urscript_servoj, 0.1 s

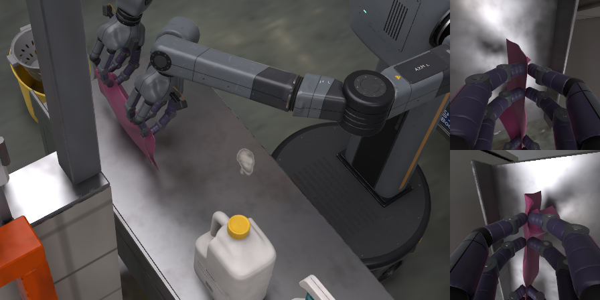R joints 103 61 -105 87 -93 69 28, 721 -320 997, 34 -1 -94, -94 2 -34, 0, tips 22 -4 177, 22 15 177, -22 12 177, -22 -7 177. L joints 95 4 -94 59 -100 78 56, 726 -142 996, 34 0 -94, 94 -2 34, 0, tips 21 10 176, 22 -8 176, -22 -10 176, -22 8 177. Torso joints 632. Camera 1271 787 2453, -37 -43 -82, -82 58 7
servoj([1.7898, 1.0733, -1.8243, 1.5255, -1.6279, 1.2043, 0.4896]) # right
rq_move(255) # right
set_thumb([0.022, -0.004, 0.177]) # right
set_index([0.022, 0.015, 0.177]) # right
set_middle([-0.022, 0.012, 0.177]) # right
set_ring([-0.022, -0.007, 0.177]) # right
servoj([1.6557, 0.0685, -1.6491, 1.0365, -1.7470, 1.3538, 0.9766]) # left
rq_move(255) # left
set_thumb([0.021, 0.010, 0.176]) # left
set_index([0.022, -0.008, 0.176]) # left
set_middle([-0.022, -0.010, 0.176]) # left
set_ring([-0.022, 0.008, 0.177]) # left
set_torso([0.632])

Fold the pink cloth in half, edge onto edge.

set_thumb([0.022, 0.002, 0.174]) # right
set_index([0.022, 0.006, 0.174]) # right
set_middle([-0.022, 0.004, 0.174]) # right
set_ring([-0.022, 0.001, 0.174]) # right
servoj([1.6558, 0.0680, -1.6493, 1.0359, -1.7469, 1.3548, 0.9759]) # left
set_thumb([0.022, -0.016, 0.162]) # left
set_index([0.022, 0.027, 0.154]) # left
set_middle([-0.022, 0.026, 0.154]) # left
set_ring([-0.022, -0.029, 0.153]) # left
